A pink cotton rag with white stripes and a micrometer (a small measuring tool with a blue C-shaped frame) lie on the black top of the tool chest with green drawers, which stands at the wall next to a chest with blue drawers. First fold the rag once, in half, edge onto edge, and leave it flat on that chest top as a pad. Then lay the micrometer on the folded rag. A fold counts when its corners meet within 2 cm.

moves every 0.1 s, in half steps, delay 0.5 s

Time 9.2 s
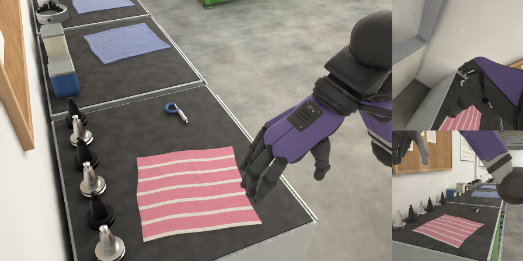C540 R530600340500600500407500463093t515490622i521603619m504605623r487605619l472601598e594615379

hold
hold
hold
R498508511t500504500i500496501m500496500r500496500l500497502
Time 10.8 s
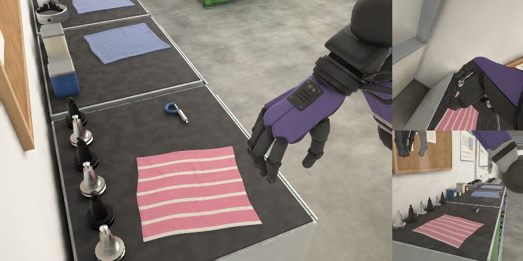C540 R529596343500600500407500463047t515514622i521575623m504577623r488579620l472584606e596612381

R451538548511506496500t500504499i500498500m500499500
R441550563512506495500t500501500i500503500m500502500
R435560579514506493500t500501500
R432572594515506492500
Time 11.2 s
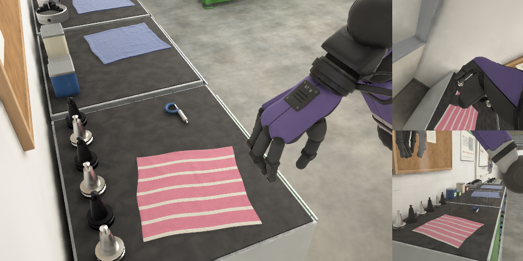C540 R527598345500600502407501463036t515521622i521572623m504572623r488573620l472578607e596612382

R433584608516506490500
R438596621516506487500
R446606633516504485500
R458612643513502482500
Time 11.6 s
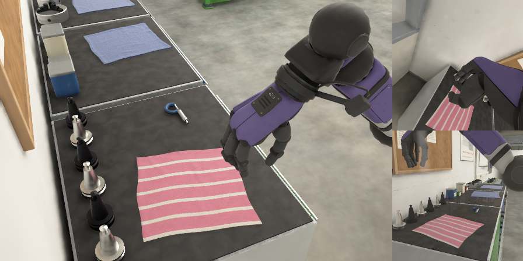C540 R516608358505599510406508467035t515522621i521572623m504573623r488573620l472575608e593611388

R470616651510500482500
R484620653506498481500
R500620650503494481500
R512614642497488485500
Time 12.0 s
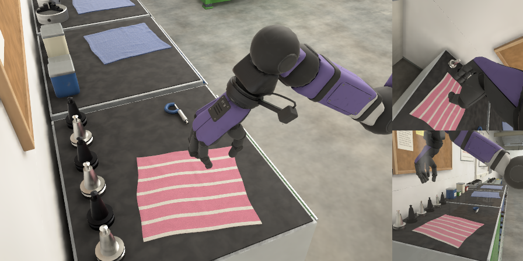C540 R504626381514597521406520473036t515522622i521573623m504573623r488573620l472575608e590611399

R518600632494480489500
R517582618491470495500
R517564599487464500500
R522552585483462504500
